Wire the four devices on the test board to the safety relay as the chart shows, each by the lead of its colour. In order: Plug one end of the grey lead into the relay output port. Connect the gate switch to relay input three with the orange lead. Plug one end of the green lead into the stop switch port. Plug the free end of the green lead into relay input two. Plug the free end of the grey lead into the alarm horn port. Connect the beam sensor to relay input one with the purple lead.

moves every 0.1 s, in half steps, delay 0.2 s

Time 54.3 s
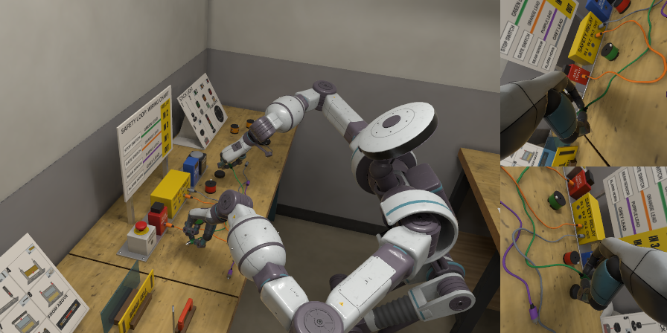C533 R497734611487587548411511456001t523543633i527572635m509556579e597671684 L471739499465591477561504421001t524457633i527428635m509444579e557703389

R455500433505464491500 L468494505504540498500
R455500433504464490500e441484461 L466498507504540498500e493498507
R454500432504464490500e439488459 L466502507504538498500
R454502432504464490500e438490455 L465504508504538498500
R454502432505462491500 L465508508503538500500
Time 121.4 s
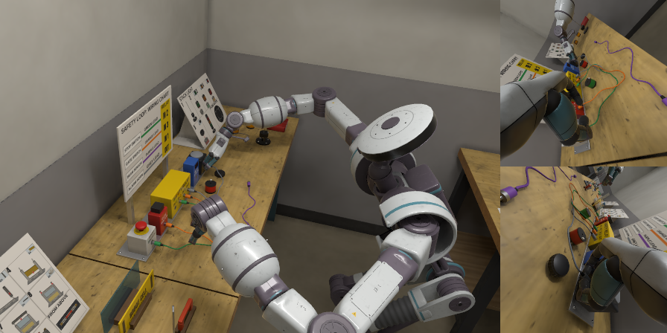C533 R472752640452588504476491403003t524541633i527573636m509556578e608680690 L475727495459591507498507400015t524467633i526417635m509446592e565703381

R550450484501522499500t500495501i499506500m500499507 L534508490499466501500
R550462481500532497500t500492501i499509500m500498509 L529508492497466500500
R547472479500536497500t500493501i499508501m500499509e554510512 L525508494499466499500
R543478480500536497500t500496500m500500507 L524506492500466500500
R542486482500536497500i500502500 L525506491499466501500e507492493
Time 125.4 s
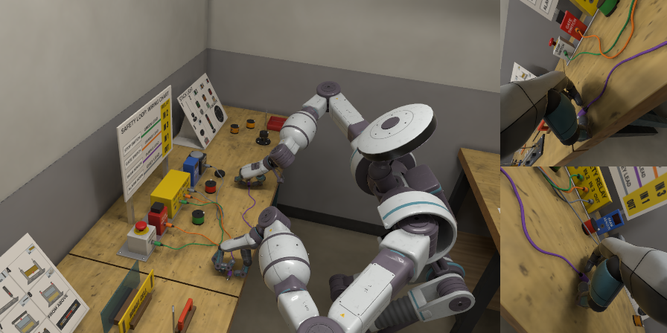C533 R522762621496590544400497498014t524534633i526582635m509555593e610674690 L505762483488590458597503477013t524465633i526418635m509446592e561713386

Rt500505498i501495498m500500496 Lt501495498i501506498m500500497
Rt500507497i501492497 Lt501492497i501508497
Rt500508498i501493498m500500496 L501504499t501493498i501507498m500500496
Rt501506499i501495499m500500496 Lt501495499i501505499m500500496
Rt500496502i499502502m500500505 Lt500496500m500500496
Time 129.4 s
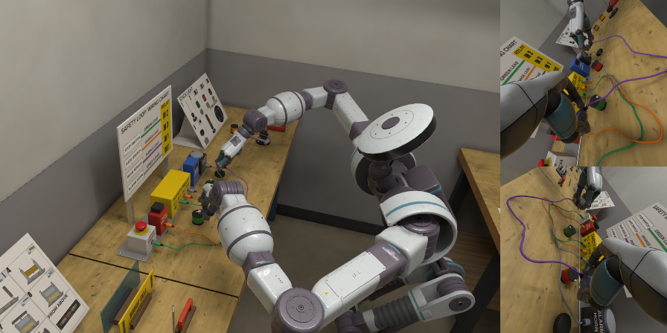C533 R487737614461591509451487414001t524542633i527572635m509556578e613671690 L475735536463592512513518403000t524457633i527427635m509444578e544707405

R458528501497476503500 L457528561507532501500
R462532500497478503500 L454536552504528501500e472534567
R465534500499484501500 L456542541504522501500
R470536502499492501500 L461544530503514503500
R476534502t502509496i502491495 L471544519501506501500
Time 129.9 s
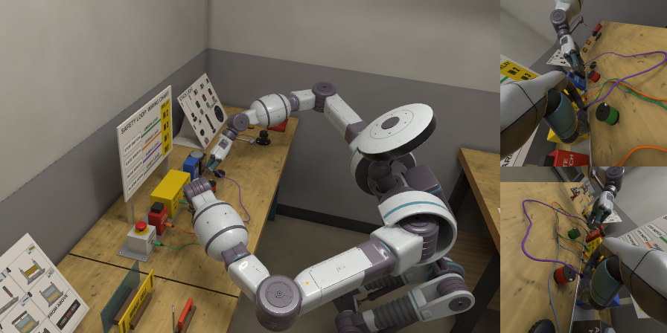C533 R476744613459591497472485405001t524542633i527572635m509556578e601676686 L463742552469591527484523404000t524457633i527427635m509444578e535716423

R483528503t502508497i501492496 L479534513
R490520502t501505498i500495497 L486526506t501492497
R493516502 L490520505t501495498i501506497
R494510500t501505498i501495498 L493512502t501496498i501505497
L497506500
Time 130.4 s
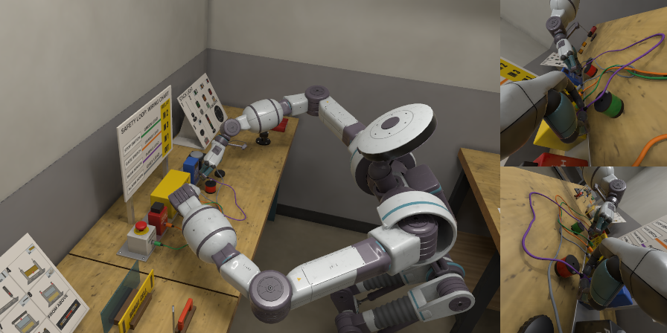C533 R470752613458591496474484405001t524542634i527572635m509556578e596679685 L457752557470590530479524405000t524457633i527427635m509444578e534722430

hold
Li501504498
hold
R500502500
hold
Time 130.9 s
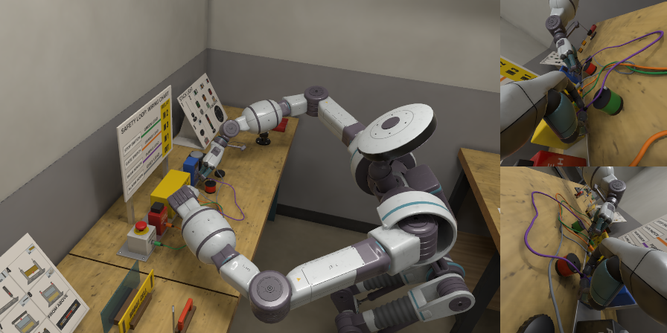C533 R470752613458591496474484405002t525542634i527572635m509556578e596679685 L456753557469590530480524405001t525457633i527427635m509444578e534723430

hold
hold
hold
hold
hold
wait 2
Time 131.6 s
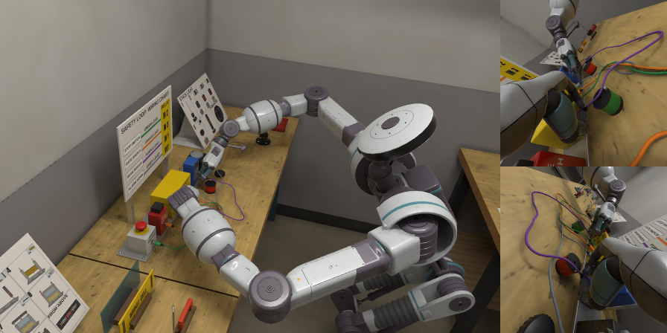C533 R470753613458591496474484405002t525542634i527572635m509556578e596679685 L456753557469590530480524405001t525457633i527427635m509444578e534723430

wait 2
R500500500501500501500
R501498499503500508500
R501496499503500514500 L499500501
L497500503
R499500501 L494500503
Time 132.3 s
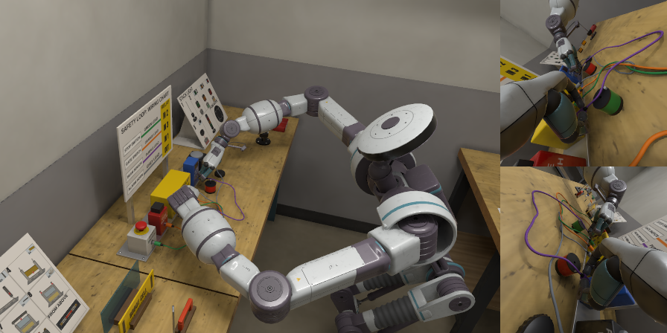C533 R470752613455589497475484405002t525542634i527572636m509556578e597679686 L456753557469590530480524405001t525457633i527427635m509444578e534723430

R496502502 L493502502
R494502500 L493502502500502500500
R494500500 L492500500502502504500
R494500500500500503500 L492500500502502507500e500496497
R493502502503500508500
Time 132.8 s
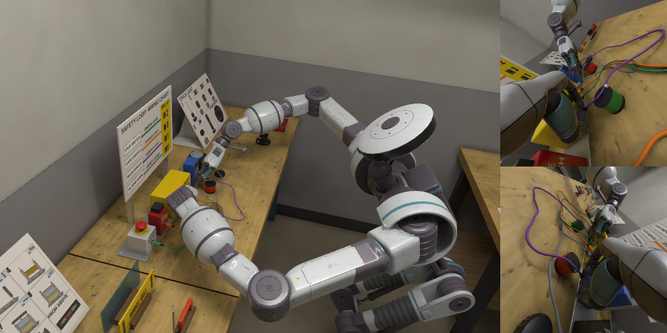C533 R469752613453588498475484405002t525542634i527572636m509556578e597679685 L455753557469590530479524405001t525457633i527427635m509444578e533723432

R493504502505500510500 Li500505497
Ri501495497 Lt501494498i501506497
Rt500506498i501494497 Li501507496
Rt500507497i501493496 Lt501492497i502508496
Rt500508497i501492496 Lt501491496i502509495
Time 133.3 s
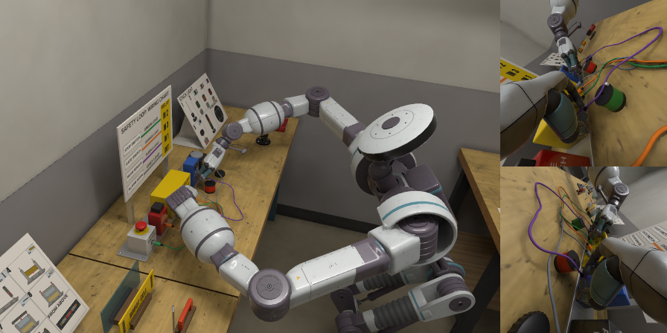C533 R468752614448586499476485404002t525542634i527571635m509556578e597680686 L454753557467589531477524406001t525457633i527427635m509444578e533722431

Rt501511495i502490494m500499501 Lt501488495i502512494m500500501
Rt502518492i504484491m500499502 Lt501487494i502514493
Rt502522489i504481488m500500501 Lt502484492i503516491
Ri504480488 L497500500t502481490i504518489
R497502500t502522488m500500499 L494500500t502479489i504520487m500500499
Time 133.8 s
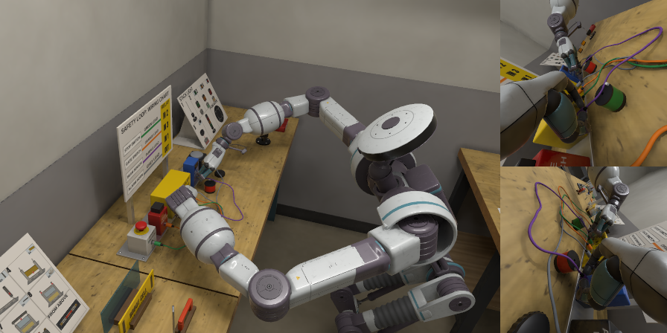C533 R468752614448586499476485404001t525542634i527571635m509555580e597680686 L454753557467589531477524406001t525457633i527427635m509444579e533722431

R494504500 Lt502481490i504518489
R493504502 L493500499t502479489i504520488
R490504502 L490500502
R489504500 L487500502
R487504502 L486500503i504520487
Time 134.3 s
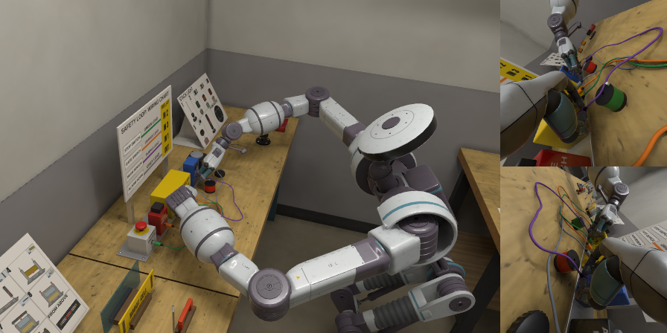C533 R467752614448586499476485404001t525542634i528571635m509555579e597680685 L454753557467589531477524406000t525457634i527428635m509444578e533723432

R486504503 L486502503
R483504503 L484502502
R483504503 L483502501
R483504503 L483502501
R483504503 L483502501
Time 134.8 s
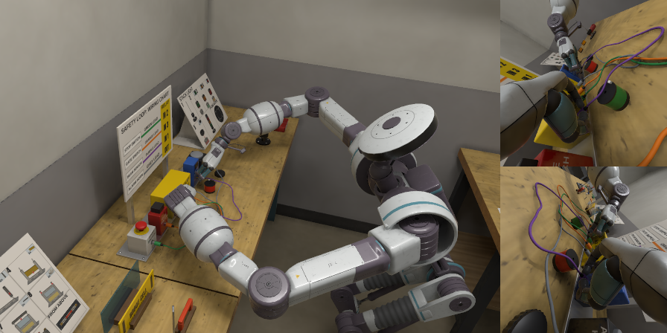C533 R466752614448586499476484404001t526542634i528571635m509555579e596680685 L452753558467589531477524406000t526457634i527428635m509444578e533723434

hold
Lt500479488i504519489
hold
hold
R496502502 L494502497
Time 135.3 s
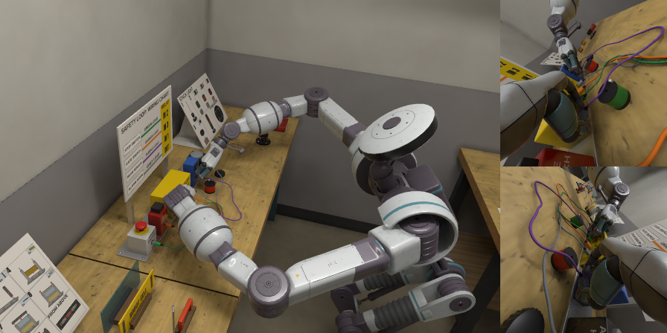C533 R465752614448586499476485404001t527542634i528571635m509555579e595680685 L452753558467589531477524406000t528457634i527428635m509444578e532723434

R503502500 L504502496
R504502498 L506502497
hold
Lt501481490i504518489
Lt501481489i504519488
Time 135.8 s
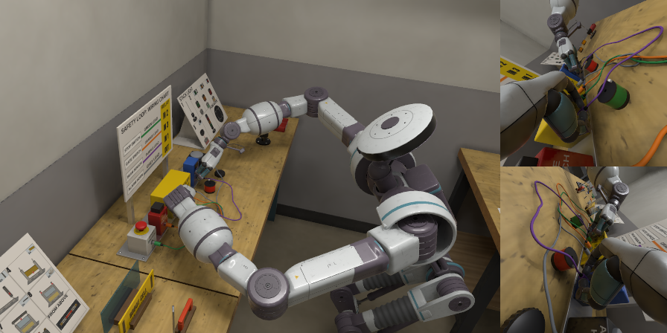C533 R465752614448586499476484404001t526542634i528571636m509555579e596680685 L452753558467589531477524406000t526456634i527427636m509444578e533723433

Rt501517491i502485490 Lt501485492i503515491
R500502497t500506497i500494497 L501500499t500495497i501506497
R499502499t500499500i500501500 L500500500t500501500i500499500
L497500500
R497500500t500499500 L499498499t500501500
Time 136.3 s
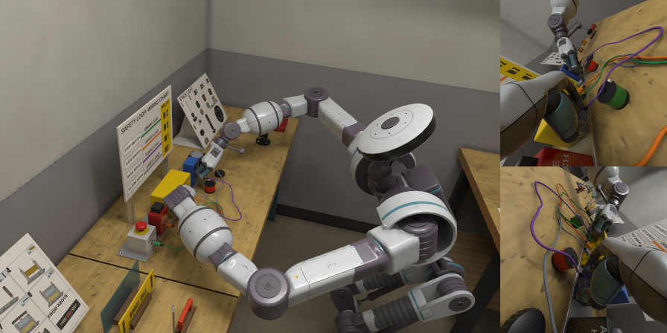C533 R465752614448586499476484404001t525541634i528571636m509555579e596680685 L452753558467589531478524406001t526457633i527427636m509444578e533723433

R506490500t500499500i500501500 L504488496t500501500i500499500
R516474501t500496500i499503500 L510472490t500503500i499497500
R531450502t500494500i499508500m500499504 L519450480t499506500i499494500m500501504e505472472
R545434501t499500500i499502500m500499508 L532430472t499501500i500499500m500501507e507462460
R560424507t499499500i499503500m500498509 L543420460t499502500i500498499m500499508e513462449
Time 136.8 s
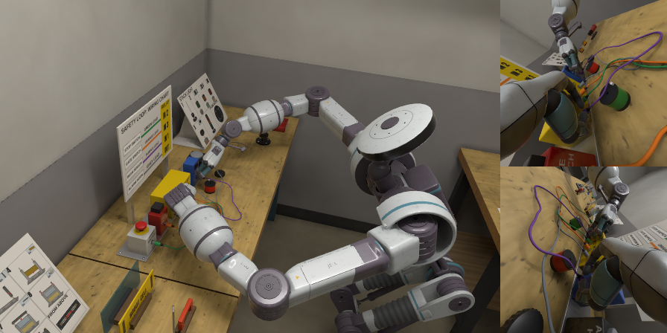C533 R469747615448586499476485404008t525537634i527576636m509555580e600678686 L454747556467589531478524406006t526460634i526423636m509445579e533720430

R570424513500500500500t499497499i499505499m500500508 L548424452t499505500i500496499m500500508e518466440
R574428518t500492500i499509500m500501506 L551430446t499509500i499492499m500500507e522470438
R576438522t500490500i499510500 L552438445t500510501i499490500m500501505e528472435
R570448522t499489502i498510500 L549446448t500510500i499489500
R564456522t498490506i497510505 L547454450t498511506i498489506
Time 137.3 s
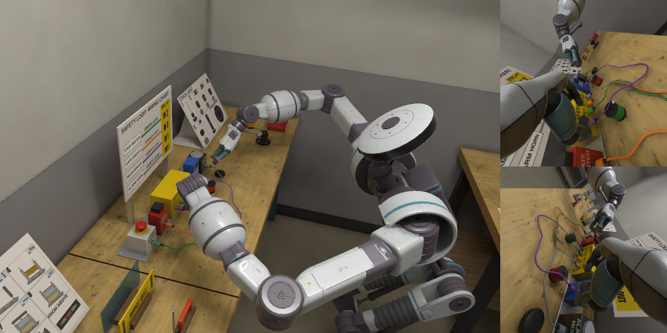C533 R487727619447585499476484404020t525530634i526586635m509555592e620679693 L467727543466589531478524406019t524469634i525414635m509445592e539710414

R554462518t497490512i497509510m500500501 L540462455t496511512i497490512
R547468514t497490515i497510515 L533468459t497511516i497490516
R540474513t499491512i499508513 L526472469t499508512i499496511
R532478513t502495507 L522476477t502504507i500498506
R523482511t502498503i500502503 L515484481t502501502i500498502
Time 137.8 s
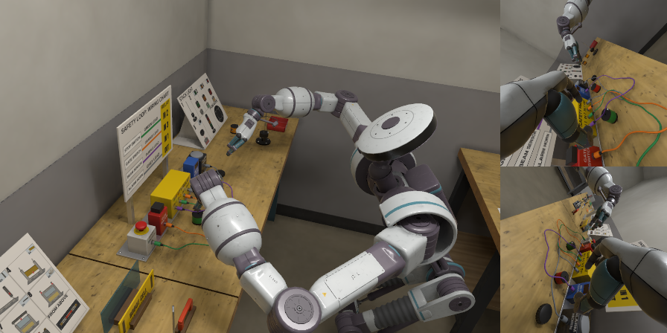C533 R502717623447585499476484404046t521513651i521603652m509555593e634686696 L478717531466589531478524406045t521487650i522397652m509446592e546707402

R516488507t502500501 L511492488
Rt501499500 L504498493t500502500
Rt498499500
Lt499501500
R500500500t498500500 Lt499500500
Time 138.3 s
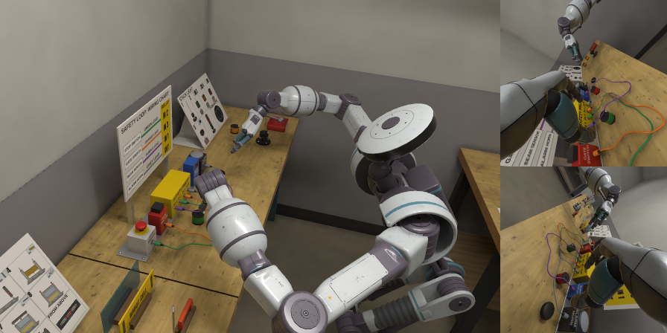C533 R505714625448585499476484404049t523511654i521605655m509555593e637688697 L480714528467589531478524406048t523489653i522395654m509446592e548706399

L497500500t499499499i500502498
L488506492499500501500t500497500i500503500e501498499
L478516482499500504500t500492500i500508500m500500499e504502496
L464530469497500506500t500498498i500503495m500500501e507512493
L451544459497500509500t500497491i501504489m500500501e510516490
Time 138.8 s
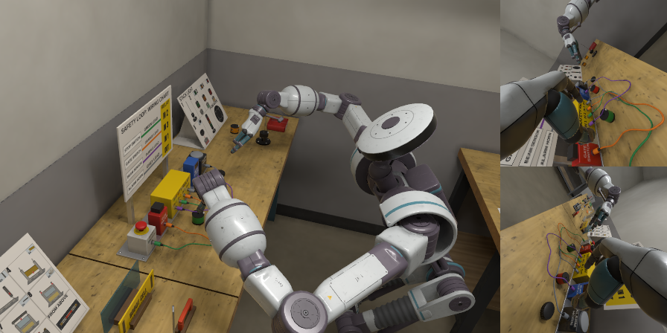C533 R505714625448585499476484404049t521510654i521605655m509555593e637688697 L478716527466589530477523405043t522486653i522399654m509446592e548706399

L441550452495498511500t502494484i502504485
L438552447492498514500t502493483i502507487
L439550448492498514500t502492490i502508493
L441544452495498514500t500491496i501509498
L445544459493498513500t500490499i501505500
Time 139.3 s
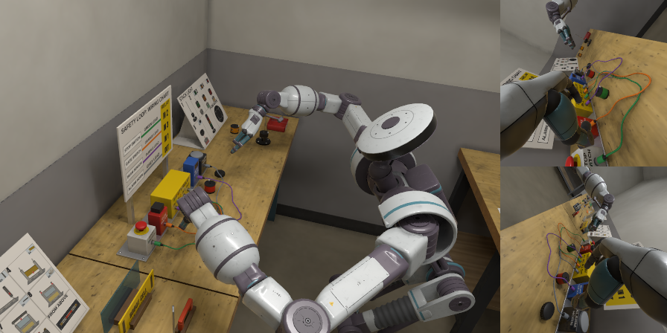C533 R505714625448585499476484404049t521510654i521605655m509555593e637688697 L462729513456586525476516404027t524476634i525410636m509446593e551711397

L448546465495498511500i501505500e501512501
L454548476495500509500i500504500e497512506
L459546486496500507500t500501500e495516511
L462544497497498506500t500500499i500502500e489516517
L465540505t500498500
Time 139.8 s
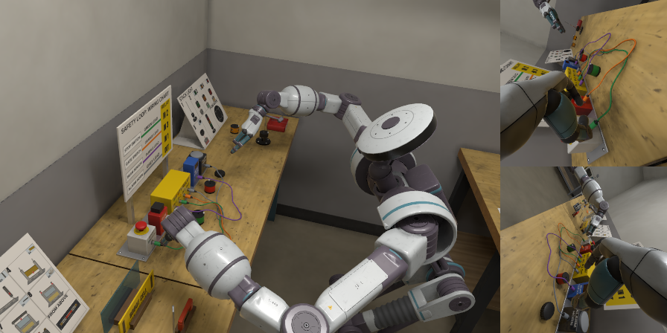C533 R505714625448585499476485404049t521510654i521605655m509555593e637688697 L448741505449583522475510404014t524466633i526419636m509446593e550716398

L472538507499500501500t501497499i501505498m500500498
R500500500 L478532506t500500501i500500499m499500500
L483528506t500499500i500499500m500500501
L487522505m500500501
L492516503
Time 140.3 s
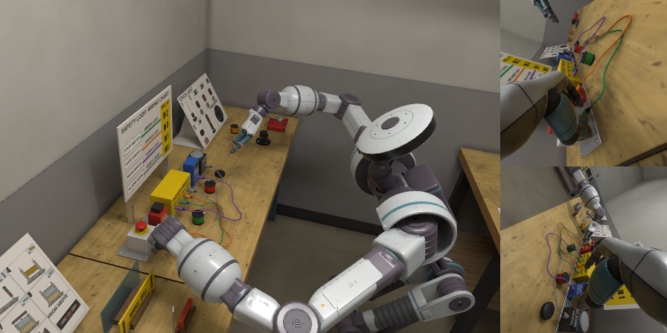C533 R505714625448585499476485404049t521510654i521605655m509555593e637688697 L441751506448583521475509404011t524465633i526420635m508446593e547721404

L493512504
hold
hold
hold
L504500501t500499500i500501500
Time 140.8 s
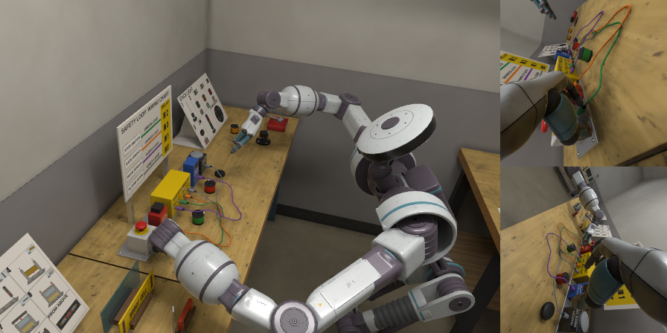C533 R505714625448585499476484404049t521510654i521605655m509555593e637688697 L439754507447582521475509404011t524464633i526420635m508446593e547722405

L506500503t500495500i501504500
hold
Li500505500
Lt500498500i500504500
Lt500503500i500504500
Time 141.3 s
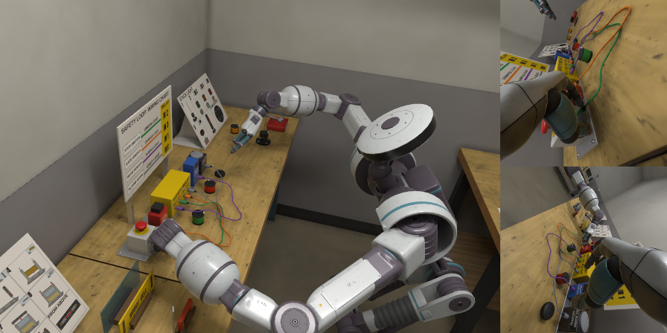C533 R505714625448585499476484404049t521510654i521605655m509555593e637688697 L440754507447582521475509404004t524459633i527424635m508446593e547722405

Li500502500
Lt500498499i500502499m500500499
Lt500492497i501505497m500500496
Lt501486495i502511494
Lt502482491i503517490m500500496
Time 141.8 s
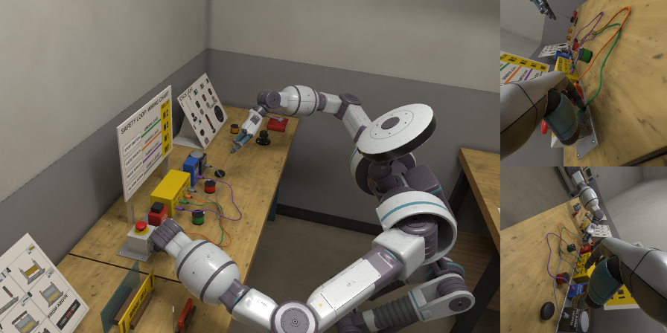C533 R505714625448585499476484404049t521510654i521605655m509555593e637688697 L440754507447582521475509404002t524459632i527427635m509446591e547722405

L499500501t503482491m500500496
Lt503480491i501518490m500500496
L499498504t503480490i495515492m500500496
L493496504m500500496
L487496502t505480489i502518490m500500496
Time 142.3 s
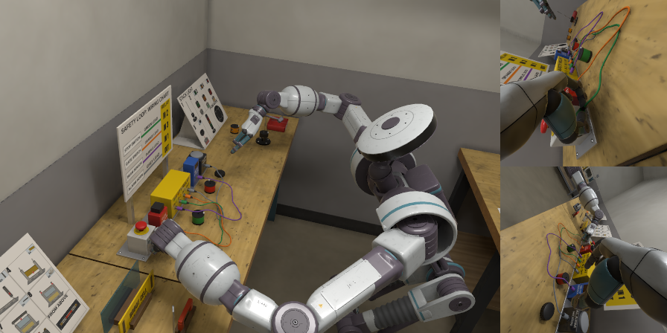C533 R506714625448585499476485404049t521510654i521605655m509555593e637688697 L440754507448583521475509404000t521457633i529430634m509446585e547722405

L484496502
L483496501m500499497
L482496502
L480496503
L479496502
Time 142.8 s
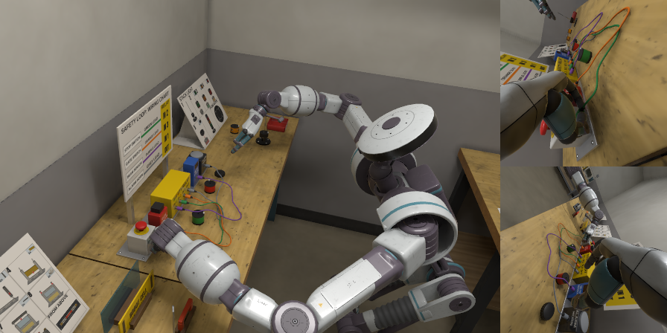C533 R506714625448585499476484404049t521510654i521605655m509555593e637688697 L440754508448583521475508404000t522458633i528430634m509445580e547722406

L479496502500498500500
hold
hold
hold
L494498500e500490497
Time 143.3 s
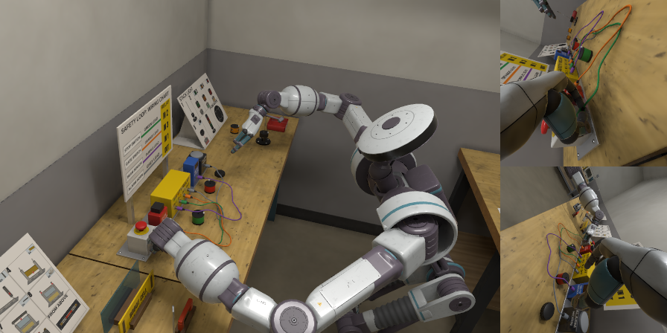C533 R506714625448585499476485404049t521510654i521605655m509555593e637688697 L439754508448583521475508404000t525458632i528430634m509445579e546722406

L504498498
L504498498
hold
hold
hold
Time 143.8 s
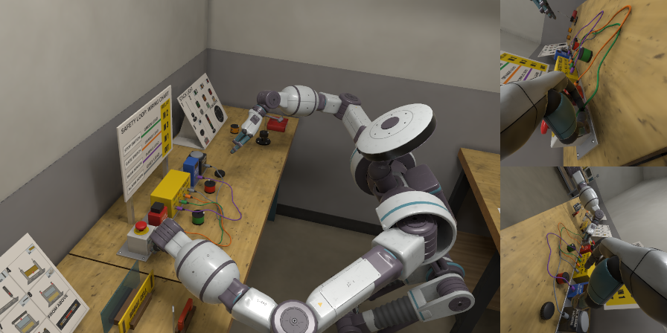C533 R505714625448585499476484404049t521510654i521605655m509555593e637688697 L440754507448583520476508403000t523458633i528430635m509445579e547721405

hold
L500498500t502489495i502510495
L499498501t501500500i500501500
Lt500501500i499500500
L497498500i500499500
L503488497t500500499
L513476493t500500499i500499499
L529456486t500505500i499495499m500500501
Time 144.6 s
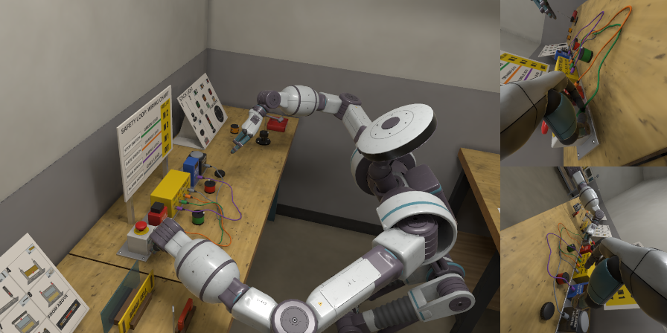C533 R505715625448585499476484404049t521510654i521605655m509555593e637688697 L440753507448583521475508403004t523460633i528428636m509445579e547721405

L545440482t500501500i499497500m500501506
L557428480t501503501i499495501m500502509e527466454
L564426478t501505500i499493500m500501509e530460451
L567426478t501509500i499490500m500500507
L566434480t500510500i498490500
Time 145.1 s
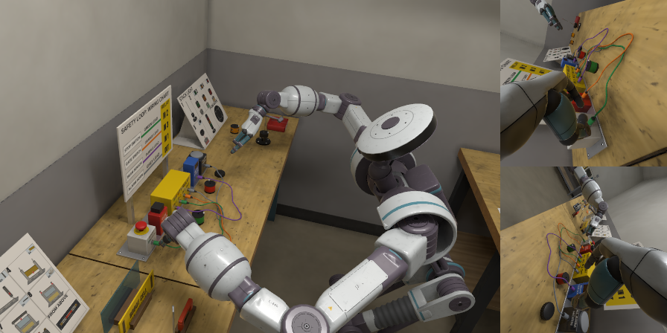C533 R505714625448585499476484404049t521510654i521605655m509555593e637688697 L452736503447582520476508403010t524464633i526421635m509447588e553713394

L560442483t500511503i499490500
L555450483t497511509i498490506m500499501
L548460487t496511514i497490511
L542464490t498509514i497490515m500500501e521480478
L534468490t502508510i499496511e518480481
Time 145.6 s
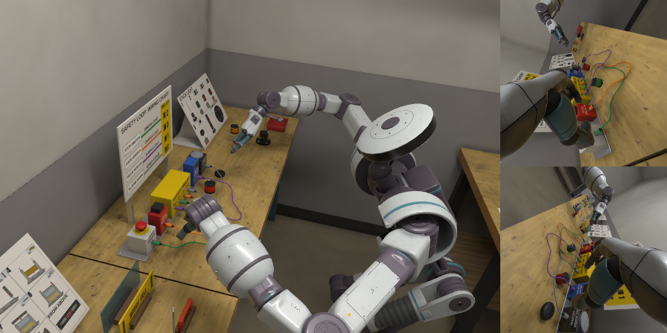C533 R505714625448585499476484404049t521510654i521605655m509555593e637688697 L468721498447582520476508403037t522481642i523403642m509445592e561707385

L527472492t502504505i500499506e512484487
L518484495t502501502i500497503
L511488500
L506494500t500501501
Lt498501500
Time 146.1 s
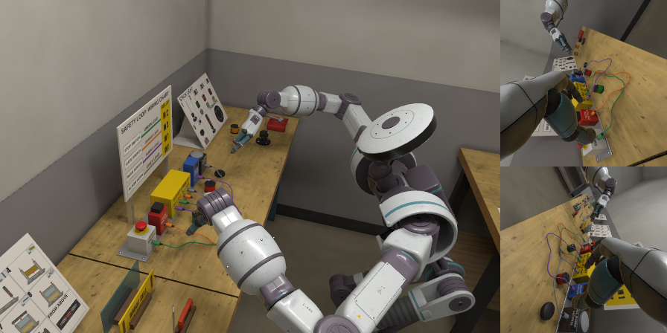C533 R505714625448585499476484404049t521510654i521605655m509555593e637688697 L475715497447583520476508403047t523488653i521395654m509446593e564704381

Lt498501500
hold
hold
hold
hold
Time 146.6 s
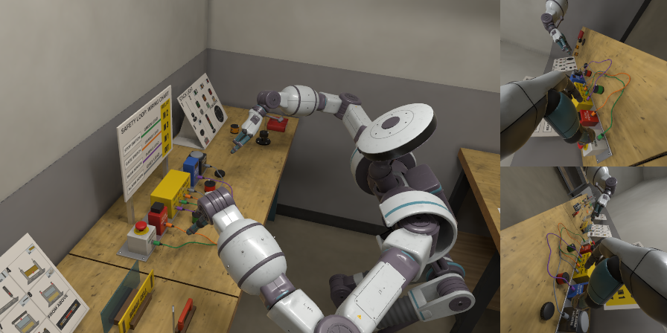C533 R505714625448585499476484404049t521510654i521605655m509555593e637688697 L475714497448583521475508403049t521489653i521395654m509446593e564704381

hold
hold
hold
hold
hold
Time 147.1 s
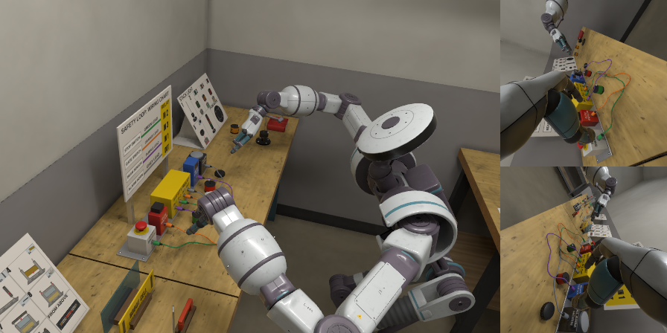C533 R505714625448585499476484404049t521510654i521605655m509555593e637688697 L475714497448583521475508403049t521489653i521395654m509446593e564704381

done
